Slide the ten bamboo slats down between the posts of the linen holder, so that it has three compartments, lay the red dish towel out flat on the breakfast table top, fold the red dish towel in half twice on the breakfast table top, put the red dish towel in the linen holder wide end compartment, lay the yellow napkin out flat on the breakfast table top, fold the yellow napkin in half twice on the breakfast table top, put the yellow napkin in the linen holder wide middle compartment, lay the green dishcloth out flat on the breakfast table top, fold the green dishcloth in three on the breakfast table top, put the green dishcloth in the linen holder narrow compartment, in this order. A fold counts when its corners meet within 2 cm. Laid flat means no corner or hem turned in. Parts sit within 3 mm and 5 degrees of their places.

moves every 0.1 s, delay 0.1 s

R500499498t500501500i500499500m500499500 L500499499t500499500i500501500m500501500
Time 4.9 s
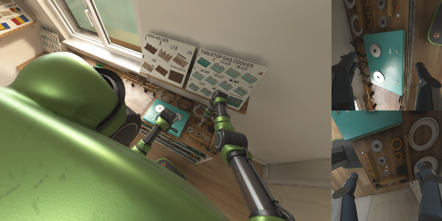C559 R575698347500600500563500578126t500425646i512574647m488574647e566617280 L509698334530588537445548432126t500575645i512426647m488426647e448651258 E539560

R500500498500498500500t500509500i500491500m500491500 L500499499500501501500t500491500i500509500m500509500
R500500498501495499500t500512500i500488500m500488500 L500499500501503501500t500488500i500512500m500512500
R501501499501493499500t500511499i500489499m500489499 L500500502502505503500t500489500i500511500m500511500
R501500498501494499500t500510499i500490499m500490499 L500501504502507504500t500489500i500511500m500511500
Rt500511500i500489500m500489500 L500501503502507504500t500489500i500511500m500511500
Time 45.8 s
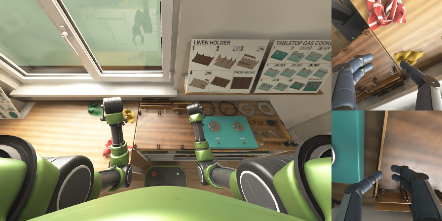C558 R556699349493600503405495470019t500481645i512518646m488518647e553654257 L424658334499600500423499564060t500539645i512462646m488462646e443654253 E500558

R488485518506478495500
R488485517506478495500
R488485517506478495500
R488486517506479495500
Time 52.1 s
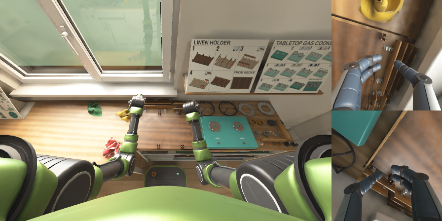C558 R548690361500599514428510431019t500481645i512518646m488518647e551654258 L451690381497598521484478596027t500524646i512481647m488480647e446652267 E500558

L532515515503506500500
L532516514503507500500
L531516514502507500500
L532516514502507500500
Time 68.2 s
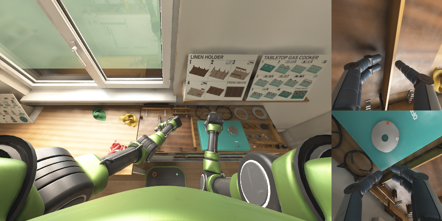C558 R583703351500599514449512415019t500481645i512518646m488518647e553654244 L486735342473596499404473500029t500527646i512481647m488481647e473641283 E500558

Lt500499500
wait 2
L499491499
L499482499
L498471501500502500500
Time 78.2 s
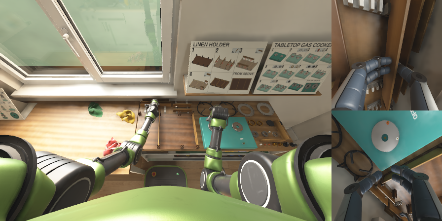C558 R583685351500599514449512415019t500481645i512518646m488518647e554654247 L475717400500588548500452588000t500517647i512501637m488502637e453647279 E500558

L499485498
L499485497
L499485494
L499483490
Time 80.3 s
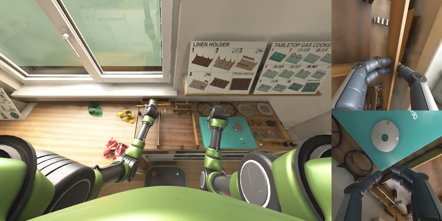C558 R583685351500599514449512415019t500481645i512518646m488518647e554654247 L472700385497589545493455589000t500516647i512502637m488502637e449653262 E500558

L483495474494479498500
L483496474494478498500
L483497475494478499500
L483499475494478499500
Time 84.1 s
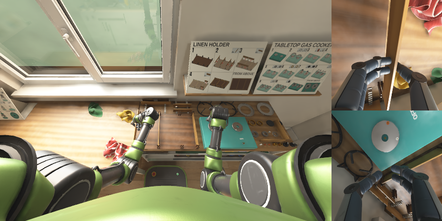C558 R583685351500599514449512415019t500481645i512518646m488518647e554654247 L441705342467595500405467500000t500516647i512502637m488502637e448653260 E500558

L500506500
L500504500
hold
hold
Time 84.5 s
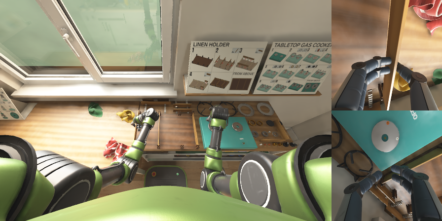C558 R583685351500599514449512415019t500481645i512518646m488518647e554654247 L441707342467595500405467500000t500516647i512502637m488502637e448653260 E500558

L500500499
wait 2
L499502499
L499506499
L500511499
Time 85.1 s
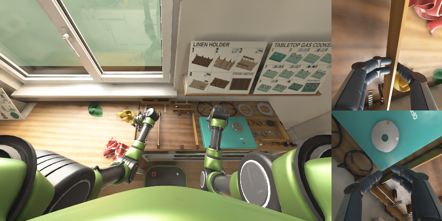C558 R583685351500599514449512415019t500481645i512518646m488518647e554654247 L441708342467595500405467500000t500516647i512502637m488502637e448653260 E500558

L500515499
L501517499
L500517499
L500516500
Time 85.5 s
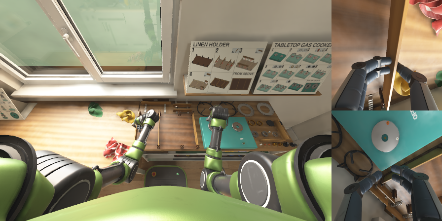C558 R583685351500599514449512415019t500481645i512518646m488518647e554654247 L441713342467594500406467500000t500517647i512502637m488502637e449653261 E500558

L499515500
L499512499
L499509498
hold
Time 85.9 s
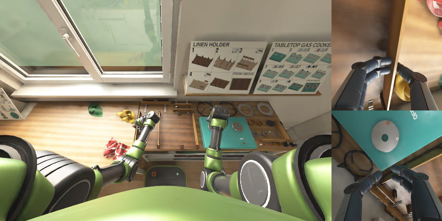C558 R583685351500599514449512415019t500481645i512518646m488518647e554654247 L441717342467595500405467500000t500517647i512502637m488502637e449653262 E500558

hold
hold
Lt500510500i500492507m500492507
Lt500515499i500481509m500481509
Lt500513497
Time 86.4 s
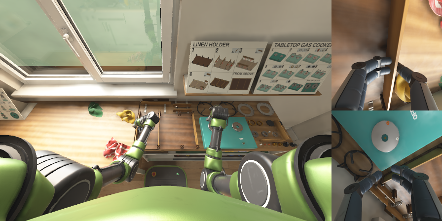C558 R583685351500599514449512415019t500481645i512518646m488518647e554654247 L441718342467595500405467500000t500518647i512502637m488502637e449653262 E500558

Lt500516498i500482505m500482505
L500500499t500506500i500491502m500490502
Lt500500501i500497501m500497501
Lt500496501i500501500m500501501
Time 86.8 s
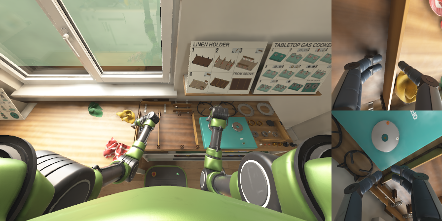C558 R583685351500599514449512415019t500481645i512518646m488518647e554654247 L441718342467595500405467500038t500535645i512480647m488480646e449653262 E500558

Li500502500m500502500
Lt500498500m500502500
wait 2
L499491500
L499481500
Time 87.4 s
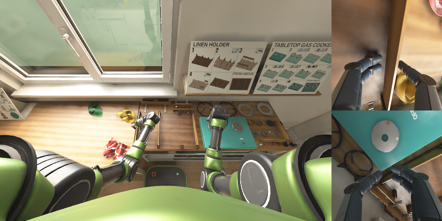C558 R583685351500599514449512415019t500481645i512518646m488518647e554654247 L441719342467595500405467500032t500531646i512482647m488482646e449653262 E500558

L496468500500502500500
L491462500500505499500
L484465500500511499500
L477473499499517499500
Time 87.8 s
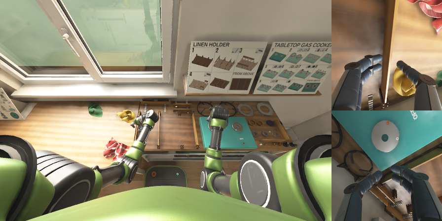C558 R583685351500599514449512415019t500481645i512518646m488518647e554654247 L440711342468595500405468502032t500531646i512482647m488482646e448653260 E500558

L473480499499521499500
L470484498499523499500
L470484499500524499500
L469485499500524499500
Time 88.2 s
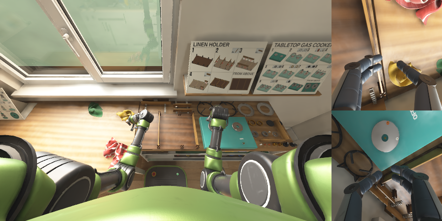C558 R583685351500599514449512415019t500481645i512518646m488518647e554654247 L432703343470595505407470521032t500531646i512482647m488482646e445654252 E500558

L469485499500524498500
L469486499500523498500
L469486499500523499500
L468486500500523499500
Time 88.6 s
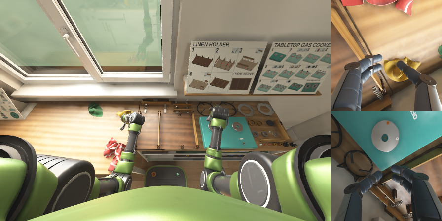C558 R583685351500599514449512415019t500481645i512518646m488518647e554654248 L423699343475596512415472545032t500531646i512482647m488482646e443654242 E500558

L468486501500524499500
L468486501500523499500
L473488500501520499500
L479489500501516499500
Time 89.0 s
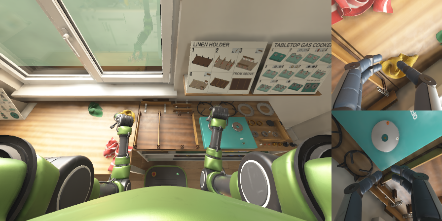C558 R583685351500599514449512415019t500481645i512518646m488518647e554654248 L413695343480597517429474565032t500531646i512482647m488482646e444654237 E500558

L487493499501510500500
hold
L497498499
hold
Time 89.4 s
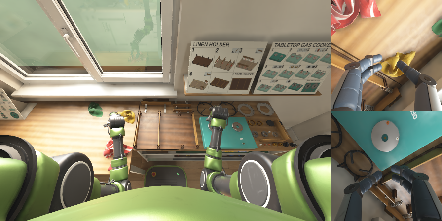C558 R583685351500599514449512415019t500481645i512518646m488518647e554654248 L408692344484597520439474575032t500531646i512482647m488482646e445654236 E500558

hold
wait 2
R500499499e500503501 L500499499e500503501
Re501506502 Le500506502
Re501510504 Le500511502
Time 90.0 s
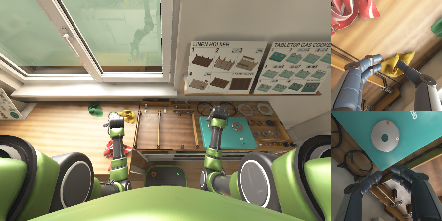C558 R583684351500599514449512415019t500481645i512518646m488518647e554654248 L407692344483597520439474575032t500531646i512482647m488482646e445654235 E500558

R500498499e501514505 Le499514503
Re501517506 Le499517504
Re502520507 Le499521505
Re502522509 L500498499e499523506
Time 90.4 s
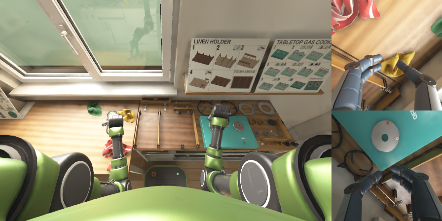C558 R583680351500599514449512415019t500481645i512518646m488518647e555654249 L408688344483597520439474575032t500531646i512482647m488482646e445653236 E500558

Re503525511 Le499526507
Re503526512 Le498528508
Re503527514 Le498529510
Re503527514 Le498529511
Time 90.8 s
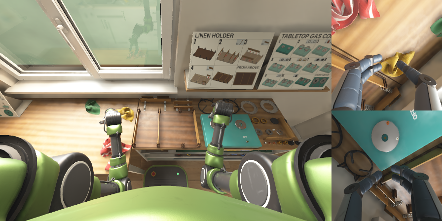C558 R583672351500599514449512415019t500481645i512518646m488518647e555653251 L407679344483597520439474575032t500531646i512482647m488482646e445653238 E500558

Re504527515 Le498529512
Re504527516 Le497529512
Re504527517 Le497529513
Re504526518 L500500499e497529514
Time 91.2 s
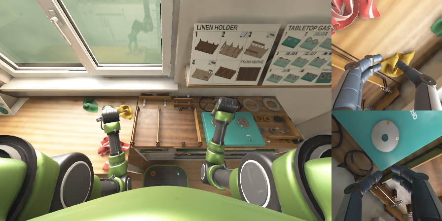C558 R583663351500599514449512415019t500481645i512518646m488518647e556653256 L408670344483597520439474575032t500531646i512482647m488482646e444653241 E500558

Re504525518 Le497528515
R500500499e504522516 Le497525514
Re504519515 Le497522513
Re503515512 Le498518511
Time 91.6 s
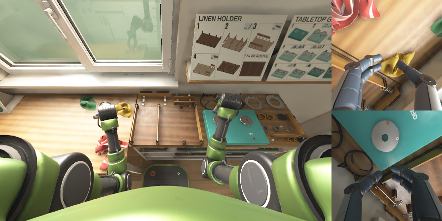C558 R583654351500599514449512415019t500481645i512518646m488518647e557652261 L408662344483597520439474575032t500531646i512482647m488482646e443654245 E500558

R500500499e502512510 L500500499e498514509
Re502509508 Le498510507
hold
hold
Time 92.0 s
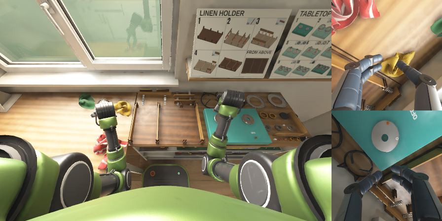C558 R583650351500599514449512415019t500481645i512518646m488518647e558652264 L408658344483597520439474575032t500531646i512482647m488482646e443654248 E500558

hold
hold
Rt500495500i500497500m500497500
hold
hold
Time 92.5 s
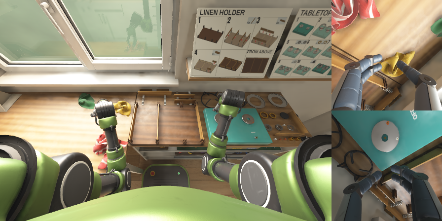C558 R583650351500599514449512415020t500479645i512516647m488517647e558652265 L408657344483597520439474575032t500531646i512482647m488482646e443654248 E500558

Rt500498500
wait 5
R494500501501499501500
R486501503503498502500
R476501506505496504500
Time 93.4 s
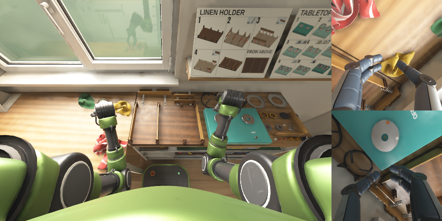C558 R582650351500599514449512415022t500476645i512515646m488515647e558652265 L408657344483597520439474575032t500531646i512482647m488482646e443654248 E500558

R467502509506495505500
R461503511507495506500
R458503512507495506500
R457504511507495507500
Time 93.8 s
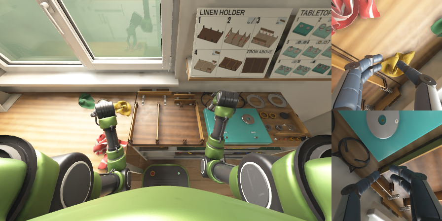C558 R572651355494598520452515413022t500476645i512515646m488515647e557653262 L408657344483597520439474575032t500531646i512482647m488482646e443654248 E500558

R457504511508494507500
R458505510508494507500
R459504510508494507500
R459503510508494507500
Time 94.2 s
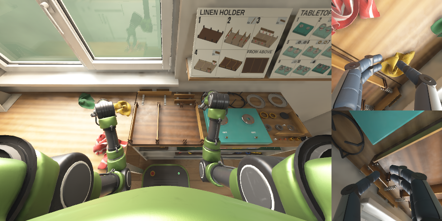C558 R558652358486595527457519412022t500476645i512515646m488515647e555653259 L408657344483597520439474575032t500531646i512482647m488482646e443654248 E500558

R458503510508494507500
R458503510507494507500
R458502510507494507500
R458501510508494507500
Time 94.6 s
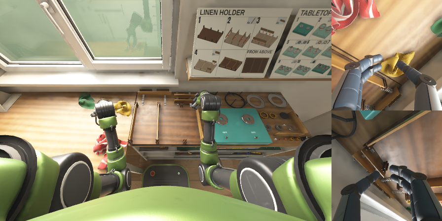C558 R547653362478592533460522411022t500476645i512515646m488515647e554654256 L408657344483597520439474575032t500531646i512482647m488482646e443654248 E500558

R457501511508494507500
R458502511508494507500
R459503512508495507500
R460505513507495507500
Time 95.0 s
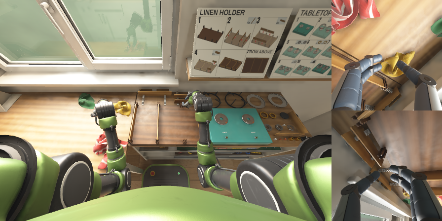C558 R531653366469587539465527410022t500476645i512515646m488515647e553654255 L408657344483597520439474575032t500531646i512482647m488482646e443654248 E500558

R460506515506496508500
R460507518505496509500
R461509521504496510500
R462510522504497510500
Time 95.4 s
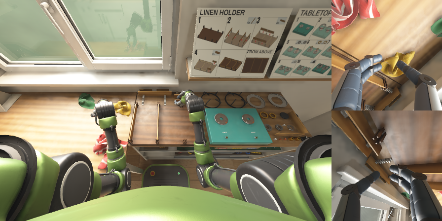C558 R518656371460581542466530411022t500476645i512515646m488515647e552654256 L408657344483597520439474575032t500531646i512482647m488482646e443654248 E500558

R462510522503497510500
R463510521503497509500
R463509521503497509500
R464511521503497509500
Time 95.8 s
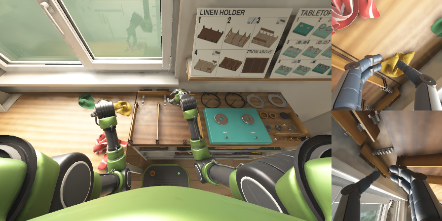C558 R506659379450575543467529410022t500476645i512515646m488515647e550653260 L408657344483597520439474575032t500531646i512482647m488482646e443654248 E500558

R464511522504497510500
R464513521504497510500
R464513521504497510500
R464513519503497510500
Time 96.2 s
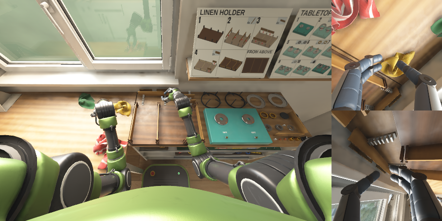C558 R494662386441568544466529410022t500476645i512515646m488515647e547652265 L408657344483597520439474575032t500531646i512482647m488482646e443654248 E500558

R464513518503497510500
R468515519503497510500
R474517520503498511500
R484518520502499510500
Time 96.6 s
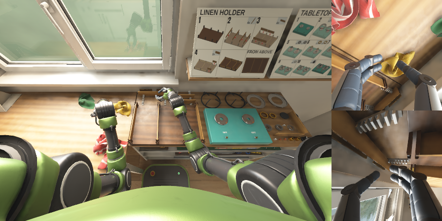C558 R483667392433560544467528410022t500476645i512515646m488515647e545650271 L408657344483597520439474575032t500531646i512482647m488482646e443654248 E500558

R492516517501499509500
R498511511
hold
hold
